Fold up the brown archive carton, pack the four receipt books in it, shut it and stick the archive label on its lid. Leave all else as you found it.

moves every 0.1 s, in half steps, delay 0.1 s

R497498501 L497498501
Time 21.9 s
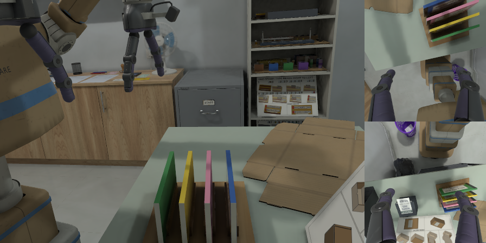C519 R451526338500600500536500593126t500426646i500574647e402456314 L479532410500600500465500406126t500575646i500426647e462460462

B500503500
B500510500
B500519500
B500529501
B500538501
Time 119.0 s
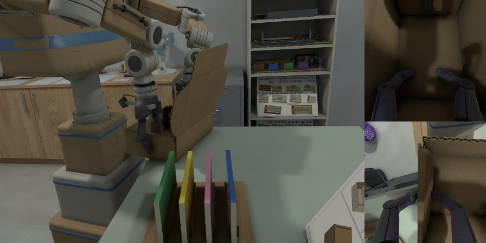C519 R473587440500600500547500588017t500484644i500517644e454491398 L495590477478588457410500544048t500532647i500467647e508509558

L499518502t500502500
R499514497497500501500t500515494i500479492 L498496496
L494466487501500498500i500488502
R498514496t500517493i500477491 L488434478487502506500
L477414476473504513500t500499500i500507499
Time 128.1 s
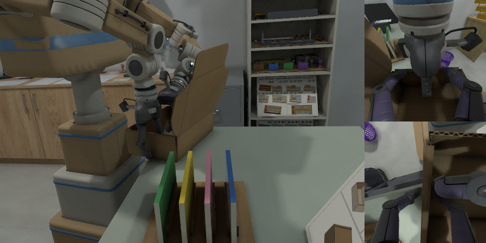C519 R474589439499600500547501588021t500481646i500518647e454493398 L477571444459548423412500547078t500548646i500453646e500522552

Rt500505500i500495500 L544484580539500480500t500497500i500512500
Rt500506500i500495500 L547508579542500479500t500494500i500505500
Rt500506500i500495500 L544530573542502479500t500492500i500505500
R497498501t500501500i500494500 L541542569539502480500t500493500i500501500
Rt500507496i500489495 L539548565538500481500t500488498i500522495
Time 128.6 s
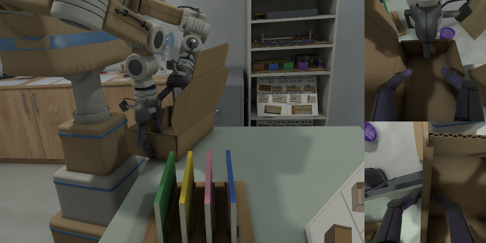C519 R473589439499600499547501588008t500488647i500513647e454493398 L488572463470575442411500546059t500540646i500465647e509508558

Rt500520489i500471483 L531550548527500487500t500496500i500502500e503484481
Rt500531480i500459469 L522550528515500491500t500490498i500513497
Rt500532478i500457466 L518546516t500501501i500491502
Rt500532479 L511542512503500499500
L506536506
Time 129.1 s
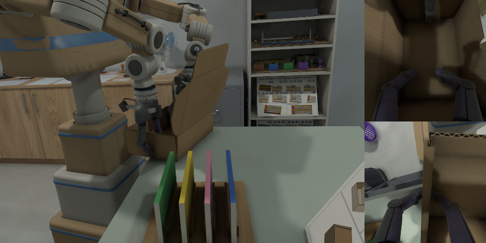C519 R473589439500600499547501588003t500491645i500509646e454493398 L496585474478588458412500547036t500529645i500477645e509506555

R500498500 L502528501
R513498491500496500500 L507516497501496498500
R527498484500490500500 L513510494501490498500
R539496473500486500500 L519508488501486498500
R545494467500484500500 L524508485499482497500t500498500i500496501
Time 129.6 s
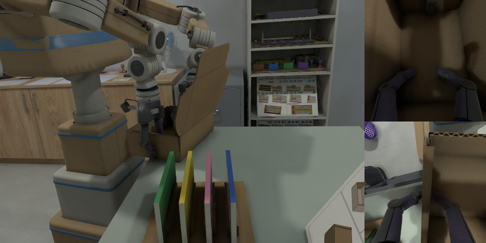C519 R476589437499600500544501590002t500491645i500510646e454493398 L498590474479588458410499544047t500534646i500470646e508508554

R554492461500482500500 L526508481499480497500
R559492459498480499500 L528508482501480498500
R563492457498478499500 L532510480501478498500i500495502
R565492458498476499500 L533510478501476498500t500498501i500495502
R564496460498478499500 L533510481501476498500i500494502
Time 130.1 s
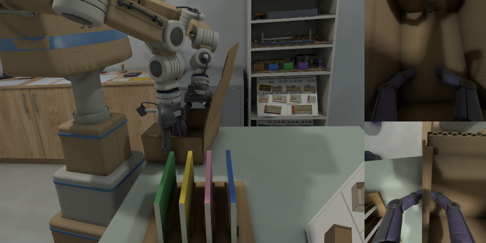C519 R490589428499600500528500596002t500491645i500510646e455490399 L505590468486588454404499528047t500533646i500470646e507509551

R561498463498478499500 L533510481501478498500t500497500
R556498467498480499500 L531510482502480497500i500493502
R554498471498482499500 L528510482502480497500
R544496476498486499500 L524510485501484498500t500497500i500492502e484512473
R533494481498488499500 L519512488501486498500t500497500e483514478
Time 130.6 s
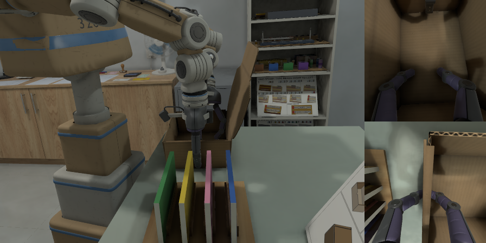C519 R506589419499600500509500600002t500491645i500510646e461491409 L513590461495588453400500510046t500533646i500470646e504510545

R518494490 L509512496i500492502e490510486
Li500491502e494506491
R498494499498500499500
Lt500497500
Li500490502
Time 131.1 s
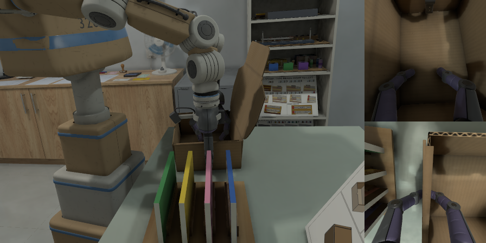C519 R511589416499600500503500600002t500491645i500510646e463492415 L516590459498588452400500504046t500533646i500470646e503511543

Lt500497500
R496494502 L501512506503500499500 B500498501
L502512508i500489502 B500497502
R495494504500502500500 B500496503
R494494506 L502512508 B500495504
R494494506500502500500 L502512511503502499500 B500494506
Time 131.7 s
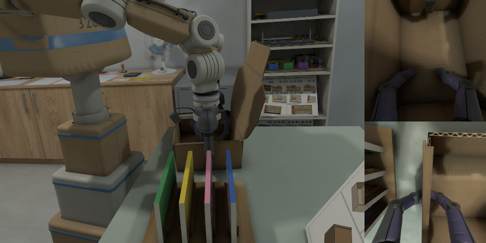C519 R511589416499600500503500600002t500491645i500510646e463492415 L516590459498588452400500504046t500532646i500469646e503511542

R494494506500504500500 L502512511i500488502 B500493507
R495494508 L504512512501502498500 B500491507
R494494510498504499500 L503512514501502498500 B500490508
R494494510t500530481i500456466 L503512514503502499500i500488501 B500490509
R494494510500504500500 L505512515503502499500i500488501 B500489509
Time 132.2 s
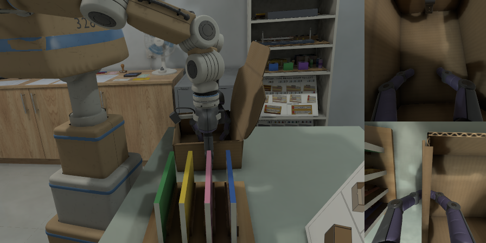C519 R511589416500600499504501600002t500491645i500510646e463492411 L516590459498588452400500504047t500532646i500469647e501511542

R494494513 L505512518503504499500 B500488510
R494494513500504500500 L505512518 B500486511
R494494513500504500500 L505512518503504499500 B499486512
R491496513500506500500 L504512517501504498500 B499485512
R490494515500506500500 L504512519501504498500 B500485513
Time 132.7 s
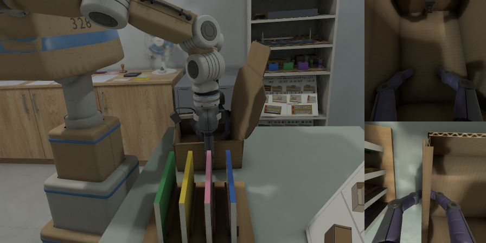C519 R511589417500600500503500600002t500491645i500510646e465492407 L516590459498588453400500504049t500532646i500466646e498510541

R492494516500506500500 L504512519503504499500i500492502 B500484514
R493496515500506500500 L504512519503504499500t500499500 B500484514
R493494515500506500500 L503512521503504499500i500494502 B500483514
R492494516500504500500 L503512521502504501500i500495502 B500483514
R492496516500506500500 L503512521502504501500 B500482515
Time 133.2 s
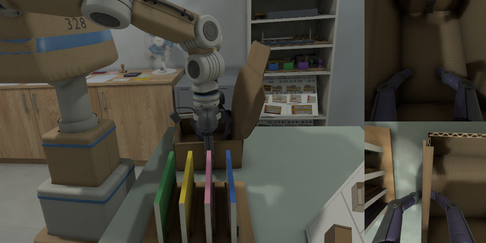C519 R511589417500600500504501600002t500491645i500510646e467492402 L517590460499588452400500504050t500532646i500465647e494510539

R492496516500506500500 L503512521502506501500i500496502 B500482515
R494494517500506500500 L503512521502506501500i500496501 B500482515
R494494517500506500500 L502512523503504502500t500499500i500497501 B500482515
R494496517500506500500 L500512522503504502500 B500482515
R494496517500506500500e502494511 L500512522502506501500i500497501 B500482515
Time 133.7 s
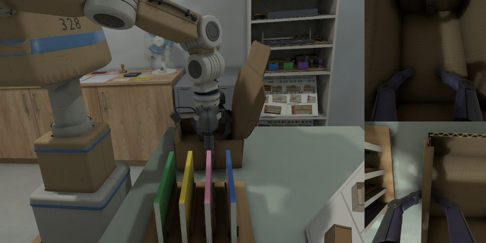C519 R511589417500600500504500600002t500491645i500510646e469492397 L517590460499588452400501504050t500532646i500466647e490509537

R492494516 L500512522502506501500i500498501 B499482515
R492494516500504500500 L500512522503504502500 B499483514
R492494516500506500500 L499512521504504500500i500499501 B500483514
R493496515500506500500 L500512519503504502500 B500483514
R494496513500506500500 L500512519502504501500i500500501 B500484514
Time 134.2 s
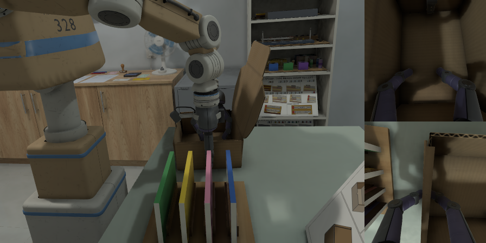C519 R511589418500600500503500600002t500491645i500510646e472492393 L517590461499588452400501504050t500532646i500466647e485508534

R494494513500506500500 L498512518502504501500 B500485513
R493494515 L497512519502504501500t500500501i500500501 B500485512
R493496515500504500500 L498512518503504502500t500500501i500501500 B500485512
R492496512500504500500 L496512517503504502500 B500486511
R494496510500504500500 L498512515i500502500 B500487511
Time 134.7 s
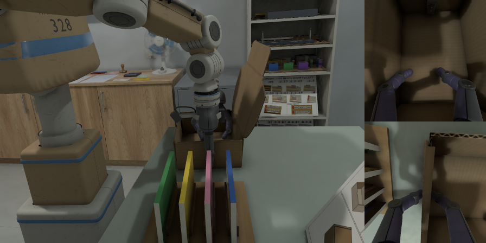C519 R511589418499600500503500600002t500491645i500509646e474492390 L517590461499588452400500503049t500532646i500466647e482507530

R495494508500504500500 L496512514503502499500 B500489510
R495494508498504499500 L496512514503504499500t500501500 B500490509
R496496510 L496512514 B500490508
R495496508500502500500 L496512514502502501500i500503500 B499491507
R496494507500504500500 L495512511502502501500 B499492507
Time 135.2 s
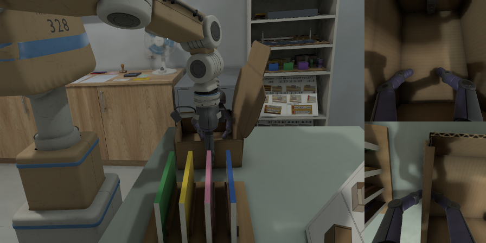C519 R512589419500600499503501600002t500491645i500510646e476492388 L517590461499588452400500503049t500532646i500466647e479507527

R494496506 L494512510 B500494506
R496496507 L494512510i500503500 B500495505
L494512510502500501500i500504500 B500496503
B500496502
R496496502 L493512507
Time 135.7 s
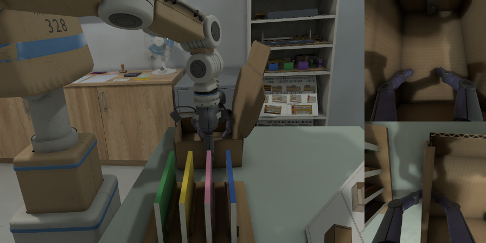C519 R512589419500600499503501600002t500491645i500510646e477493387 L517590461499588452400501503049t500532646i500467647e477506525

R497496501500502500500 Li500504500
hold
R497494501500500500500 Li500505500
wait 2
R497496501t500522487i500466478 L497506501500500500500
Rt500507497i500489495 L497514501i500505500
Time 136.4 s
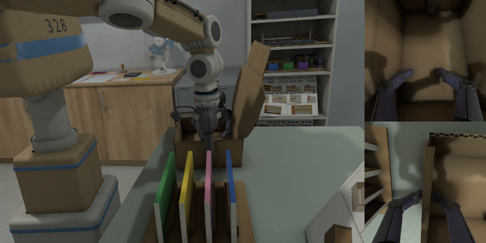C519 R511589419500600500503500600002t500491645i500510646e477493386 L518590461499588452400501503049t500533646i500467647e477506525

Rt500499500i500501500
R498492499t500497500i500503500
R499466497506500499500t500496500i500505500 Lt500498501i500502500
R500434496513502499500t500482500i500519500
R501412491522502500500t500478500i500521500 L493516500t500497501i500501500
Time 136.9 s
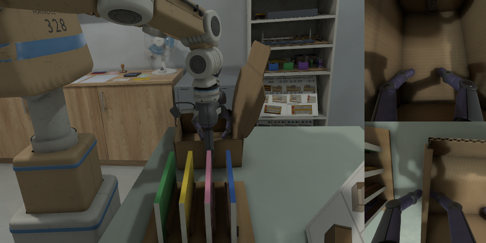C519 R512585419500600502503498600012t500485646i500514646e478491385 L518590461499587451400501503048t500534646i500470647e477506524

R501404487530498498500t500485500i500516500
R505410470533484490500i500507500
R510420454530470479500 Li500501500
R515430443529460469500 Li500501500
R518436438528454463500 Lt500497501i500500499
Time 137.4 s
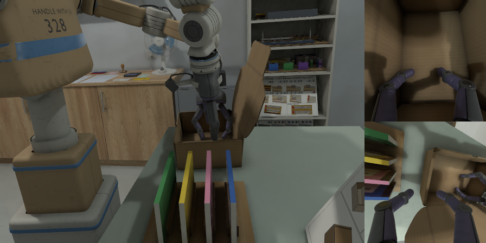C519 R514563413509596527488474596048t500467646i500532647e475480358 L518590461499587451400500503047t500533646i500469647e477506524

R520436435526452460500 Lt500497500i500500499
R525436438523452460500e440486412 Li500500499
R547438459513456468500 Li500500501
R572440480499460476500 Li500500501
R582448498491464480500
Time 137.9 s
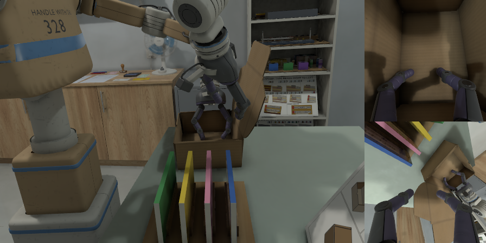C519 R523547399522584550443470576048t500467646i500532647e461476335 L517590461498588452400500503047t500532646i500468646e477506524

R581458507490466479500
R558502520492472483500 Li500499501
R536542540494478487500
R515558559496490491500
R499550565499502497500 Li500498501
